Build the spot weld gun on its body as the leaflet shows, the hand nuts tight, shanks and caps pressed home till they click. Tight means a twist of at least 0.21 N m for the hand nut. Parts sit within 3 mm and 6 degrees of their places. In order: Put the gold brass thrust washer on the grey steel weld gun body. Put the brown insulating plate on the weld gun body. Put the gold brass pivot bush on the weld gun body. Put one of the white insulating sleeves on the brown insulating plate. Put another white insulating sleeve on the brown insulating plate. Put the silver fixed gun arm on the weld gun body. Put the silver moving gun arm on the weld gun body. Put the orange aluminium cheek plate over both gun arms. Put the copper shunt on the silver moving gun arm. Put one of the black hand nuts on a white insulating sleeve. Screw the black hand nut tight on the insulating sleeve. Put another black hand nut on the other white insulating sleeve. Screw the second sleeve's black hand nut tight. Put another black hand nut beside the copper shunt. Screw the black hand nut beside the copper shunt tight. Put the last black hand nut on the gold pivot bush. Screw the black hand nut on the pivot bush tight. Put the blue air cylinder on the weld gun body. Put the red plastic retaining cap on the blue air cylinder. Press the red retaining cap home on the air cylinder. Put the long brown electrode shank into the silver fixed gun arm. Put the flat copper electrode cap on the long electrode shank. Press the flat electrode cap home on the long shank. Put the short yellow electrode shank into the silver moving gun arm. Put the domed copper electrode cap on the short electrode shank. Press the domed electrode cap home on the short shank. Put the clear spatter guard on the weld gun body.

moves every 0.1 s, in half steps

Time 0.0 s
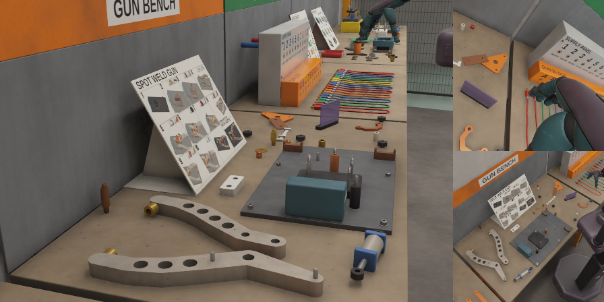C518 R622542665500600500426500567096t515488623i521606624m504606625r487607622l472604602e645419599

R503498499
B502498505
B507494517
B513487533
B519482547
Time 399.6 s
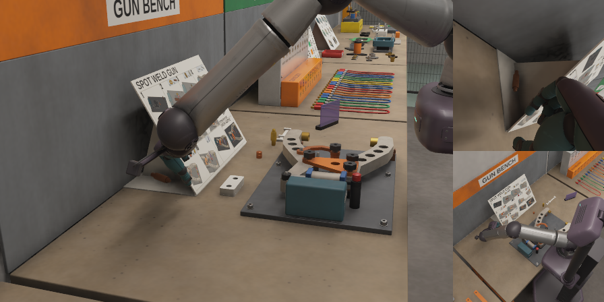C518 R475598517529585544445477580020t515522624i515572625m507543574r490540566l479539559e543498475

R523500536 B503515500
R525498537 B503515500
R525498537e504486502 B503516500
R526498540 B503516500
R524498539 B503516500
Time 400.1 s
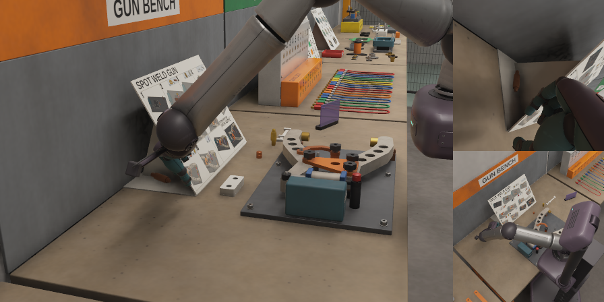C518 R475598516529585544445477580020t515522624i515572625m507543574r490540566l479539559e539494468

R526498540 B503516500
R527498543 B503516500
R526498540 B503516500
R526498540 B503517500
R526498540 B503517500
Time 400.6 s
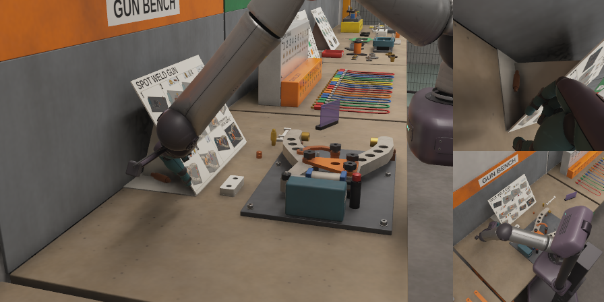C518 R475598516529585544445477580020t515522624i515572625m507543574r490540566l479539559e535491463

R524498539 B503516500
R526498540e502494505 B503515500
R526498540 B503515500
R523498536 B503514500
R522498534 B503514500
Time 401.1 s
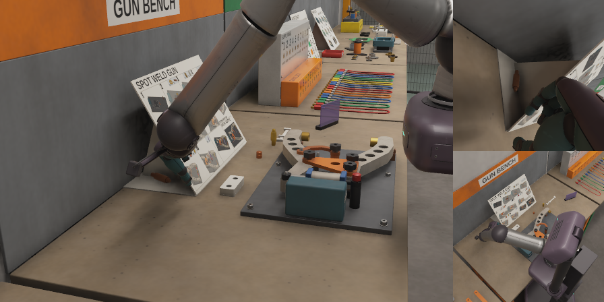C518 R475598516529585544445477580020t515522624i515572625m507543574r490540566l479539559e531489457

R520498533 B503513500
R521498531 B503512500
R519498530 B502511500
R520500529 B502511500
R517498525 B502510500
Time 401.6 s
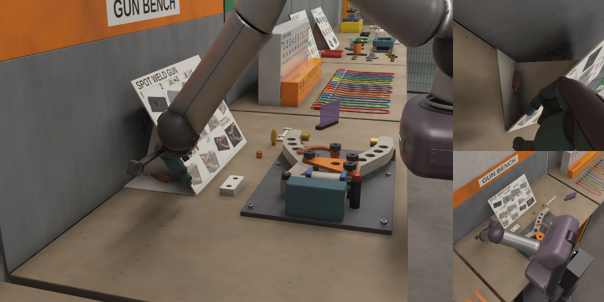C518 R475598517529585544445477580020t515522624i515572625m507543574r490540566l479539559e528488453

R514500522 B502508500
R514498522 B501507500
R513498519 B501506500
R511498514e500502496 B501505500
R509500510 B501504500
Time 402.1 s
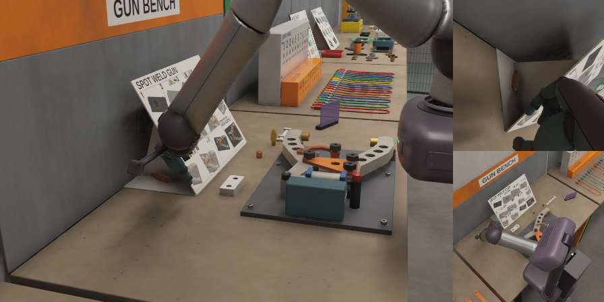C518 R475598517529585544445477580020t515522624i515572625m507543574r490540566l479539559e526487451

R507500510 B501503500
R506498507
hold
hold
hold
hold
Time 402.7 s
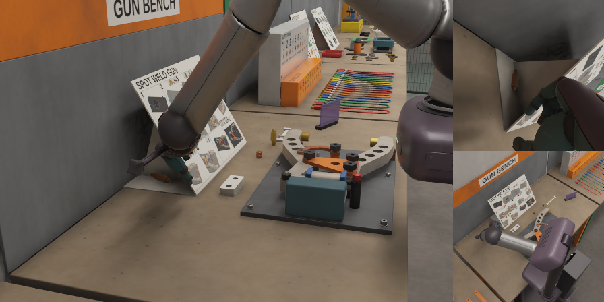C518 R476598518529585544445477580020t515522624i515572625m507543574r490540566l479539559e525487449

R485504515500496489500t500504500i500496500
R467512529503492479500
R450518544502488470500t500504500i500496500
R441522550502484466500t500504500i500496500
R437522553504484462500i500496500
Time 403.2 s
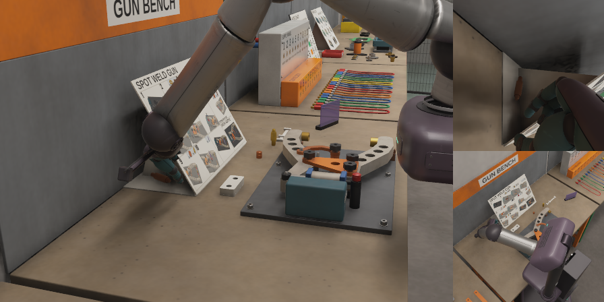C518 R469600523538580547438484577013t515527624i515567625m507543574r490540566l479539559e521493458

R437522553504482462500t500503500i500495500e471572561
R439522549503484464500t500503500i500495500
R448520545503486469500t500504500i500495500
R465514530501490478500i501495500
R483506519501494487500t500504500i501495500
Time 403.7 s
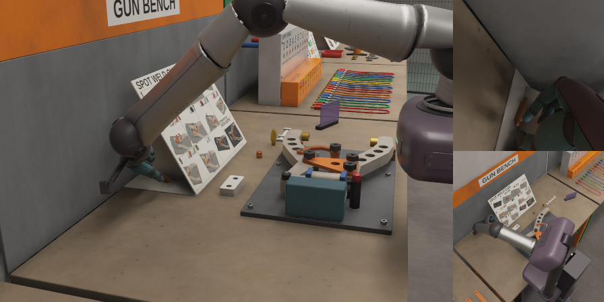C518 R457604533551568553429499570005t515532624i516560625m507543574r490540566l479539559e516507469

Rt500504500i501495500
Rt500504500i500495500
Rt499504500i500495500
Rt499504500i500495500
R503500503t500504500
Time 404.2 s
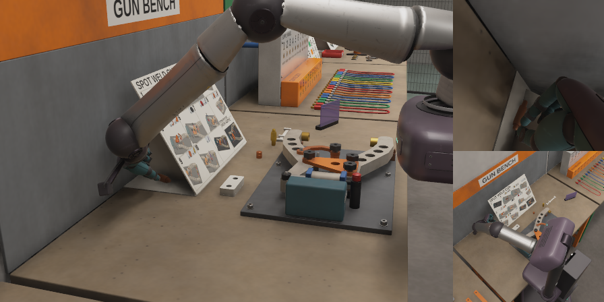C518 R457604533552567554428500569000t515537624i516553626m507543574r490540566l479539559e516508470

R505502518t500504500
R506506536t500505500
R508508552499498502500t501503499i501497499
R506510560t501505498i501495498m500500498r500500498l500500498
R508508560i501496499m500500497r500500497
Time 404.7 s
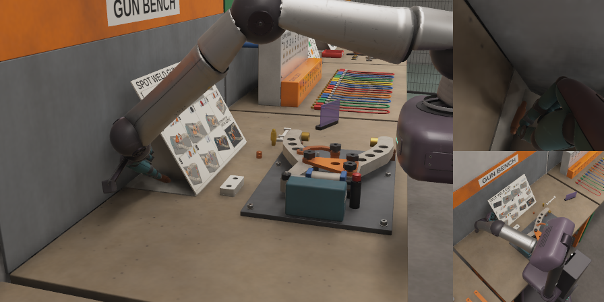C518 R457605539551567554427500569000t515539625i517550625m507543574r490540566l479539559e516509474

R509508559t500504499i500499500m500500498
R509504554t501505499r500500499e499514526
R509502548t500507499i500496499
R509500543t501506498m500500498r500501499l500500499
R510500537r500501498l500501498
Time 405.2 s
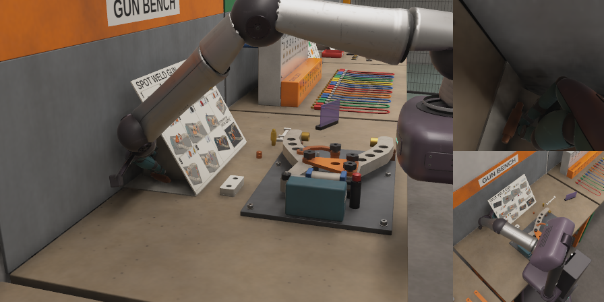C518 R458607550551567554427500568000t515540625i517551625m507543571r490540563l479539557e516511479

R509504528t501505498i501496498m500500498
R506506516m500501498r499500498
R504510506i501496499
R503508503
R504506502
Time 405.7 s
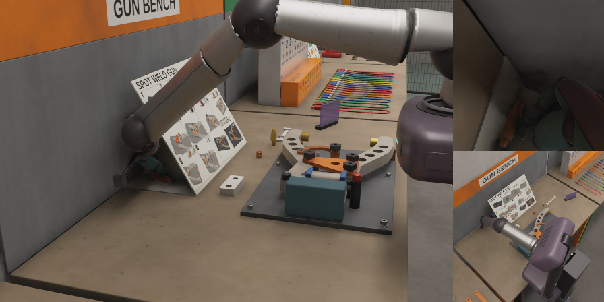C518 R459608554551567554427500568000t515540624i517552626m507544568r490541561l478540555e516512481

Rl501500499
Rt501504499
hold
Ri500497499
hold
Ri501497499
R499500497t500504498
R497498497
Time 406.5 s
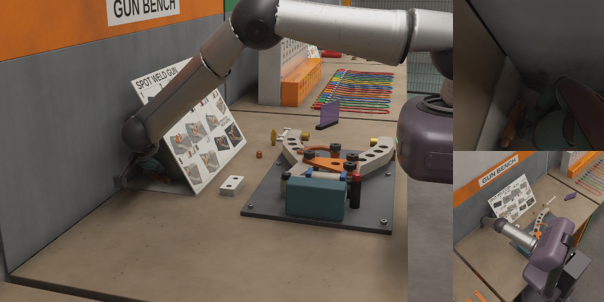C518 R459609554551567554427500568000t515539624i518550625m507544568r490541561l479540555e516513481

R494500493t500503499i500499500m500499501r500500501l500500501
R495500491i500499499
R495500491t500504498
R495500491r500501500
R494500493m500500499r500501499l501500499
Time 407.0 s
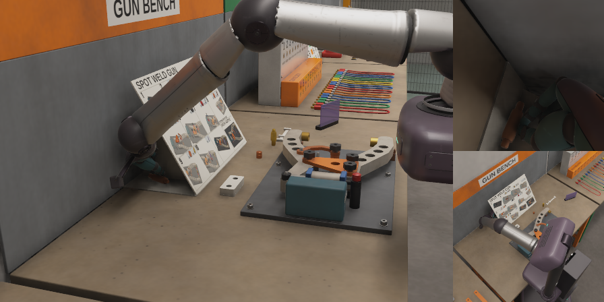C518 R458608552551567554427500568000t514540623i517551625m507543569r490541562l478540556e516513481

R494500493
R498494495
R499488497
R502488501
R502490501
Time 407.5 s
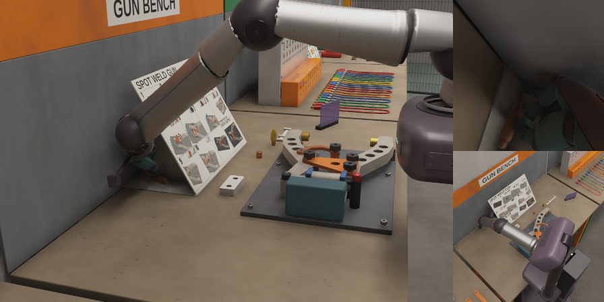C518 R457607551551567554427500568000t514540623i517551625m507543568r490541561l479540555e516513481

Rt500499501i499502501m499500506r500499505l500499505
hold
hold
Rt500502500i500499500
Rt501494500i500505500
R502496496498496505500t501482500i499517500
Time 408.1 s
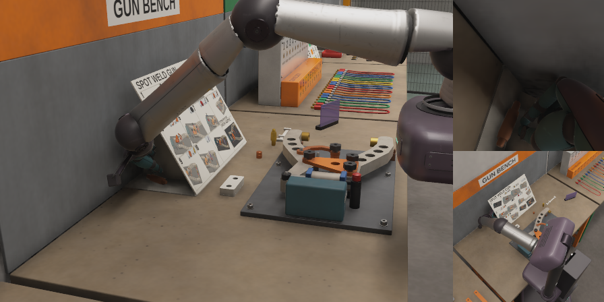C518 R457607551551567554427500568000t514539624i516554626m506543574r490540566l479539560e516513481

R500496489494492508500t501470500i499530499
R500496489t500466500i499532499
R501498492i499527499
R501498498497498501500
Rt500496500
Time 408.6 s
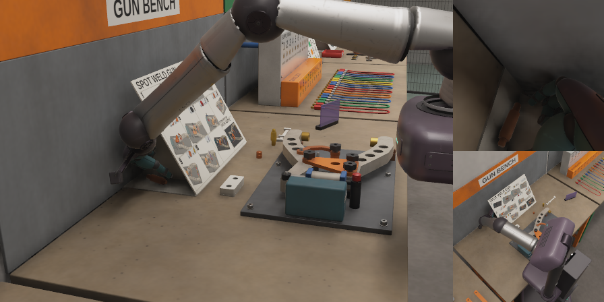C518 R456607550546570554425499566052t515501624i515593626m506543574r490540566l479539560e516509480

R504498502i500500499
hold
Rt500501500
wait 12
R502506501
R502512501
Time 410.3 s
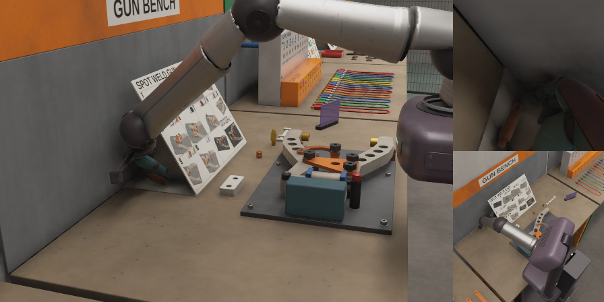C518 R456607550546570554424500566053t515501624i515593625m506543574r490540566l479539560e516509480

R503518499
R503520499e496522498
R502520501e496524494
R502520501e496524498
hold
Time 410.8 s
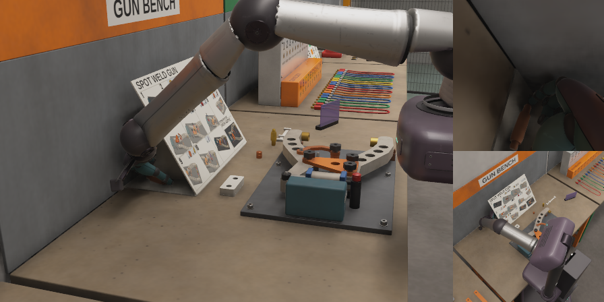C518 R456611549546570554425500566053t515501624i515593625m506543574r490540566l479539560e515513479

R502506501
hold
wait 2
Rt500505500i500494500
hold
Rt500505500i500494500
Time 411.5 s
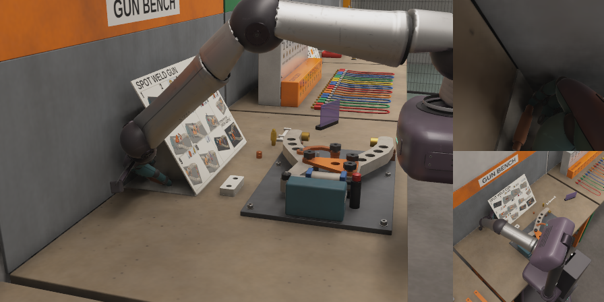C518 R456612549546570554424500566047t515504624i515588625m506543574r490540566l479539560e515514480

Rt500504500i500494500
Rt500504500i500494500
Rt500501500i500498500
Rt500506500i500494500m501500499r500500499l500500499
Rt501512500i501489500m501500497r500500497l501500497
Rt501514500i501487500
Rm500500497r500500497
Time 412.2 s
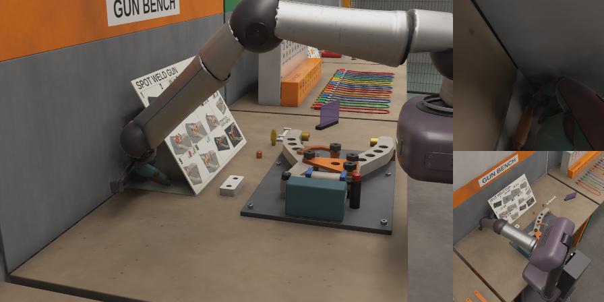C518 R456612550546570554424500566043t515507624i515585625m507543572r490540563l479539557e515514480

Rt500514499i501486499m500500497r500500497l501500498
Rm500500497l501500498
Rm500500497r500500497l500500498
Rm500500497l500500498
Rm500500497r500501497l500500498
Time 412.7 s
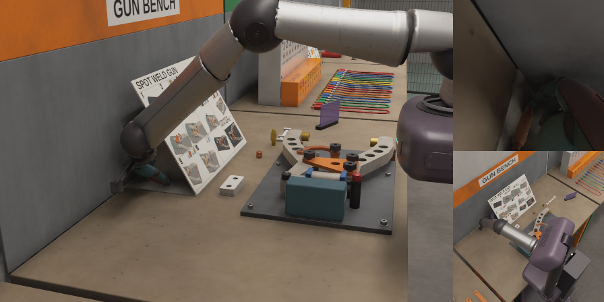C518 R456612550546570554424500566042t515507624i515584625m507544567r490540559l479539554e515514480

hold
Rm500500497r500501498l500501498
hold
hold
Rm500501499r500501499l500501499
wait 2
R503490499r499501499l500501499
R502484495
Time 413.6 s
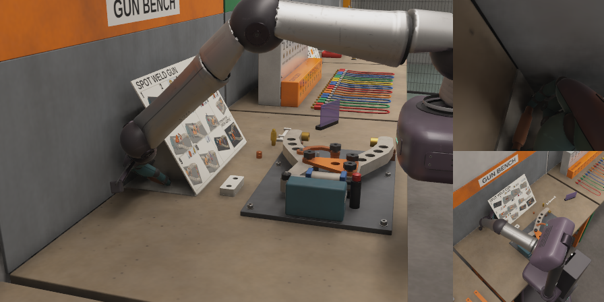C518 R456612549546570554424500566043t515507624i515584625m507544563r490542556l478541551e515514480

R504482482
R503486464
R503490449
R501494437
R497494427e498494460
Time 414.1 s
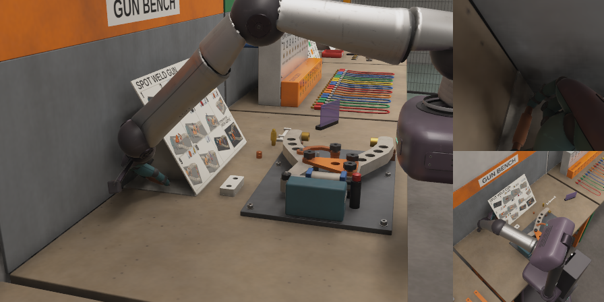C518 R456609542546570554424499565043t515507624i515584625m507544563r490543556l478542550e516510475

R493494416e499496452
R494494410497496501500e503486449
R500494406493490501500e506474448
R514494404488480501500
R525492404481470503500
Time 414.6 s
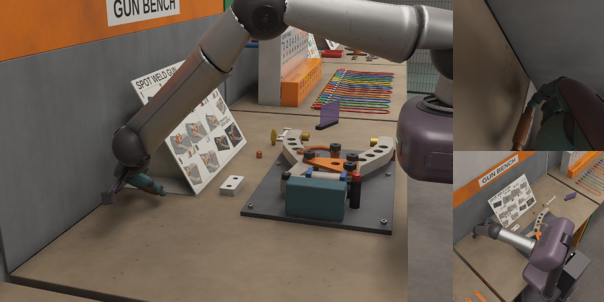C518 R455609524543572554421501562043t515507624i515584625m507544563r490543556l478542550e516505465

R534492408479462504500
R540492415475458502500
R545494424475456502500
R548494431475458502500
R545496443477460503500e532460433
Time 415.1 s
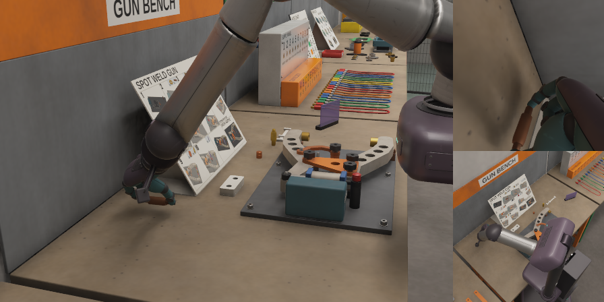C518 R461608509528580553408506539043t515507624i515584625m507544563r490543556l478542550e523490455

R540498454479464504500e529482419
R540498463479470502500e527498414
R540500474483476499500e517488466
R535502480486482498500e508468527
R528502486489484500500e500454579
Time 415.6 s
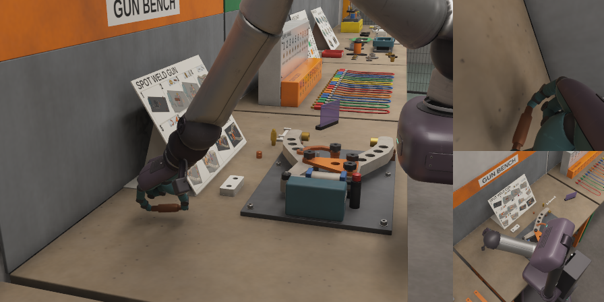C518 R468608500515587547402509516043t515507624i515584625m507544563r490543556l478542550e527486445

R521500487490484502500e501454597
R518498484490482502500
R525498478486478502500
R534498471481470503500
R541498466479462504500
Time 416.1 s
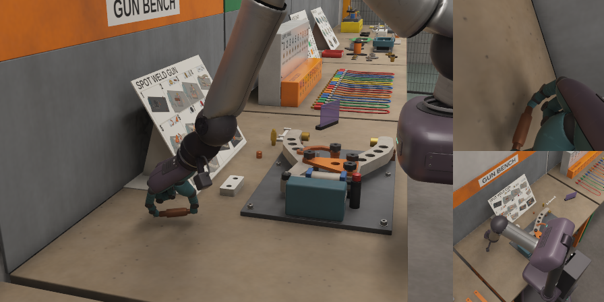C518 R473609496509591540400509501043t515507624i515584625m507544563r490543556l478542550e528477467

R545498463476458505500
R546498459473456506500
R548498460472456505500
R547498462472456505500
R547500464474456504500
